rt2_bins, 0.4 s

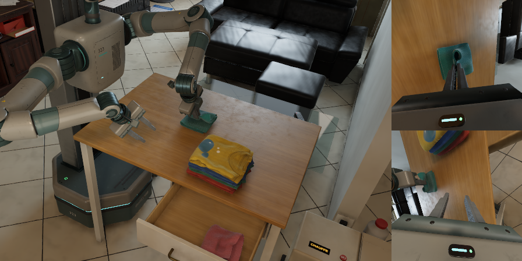R 482 -248 855, 19 59 -78, -32 -71 -62, 50. L 573 10 822, 0 51 -86, -1 86 51, 4. Base. Camera 1074 -1150 1728, -31 72 -62, 89 45 7

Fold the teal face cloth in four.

0 128 128 128 128 128 128 155 128 118 114 133 128 128 255 128 128 128
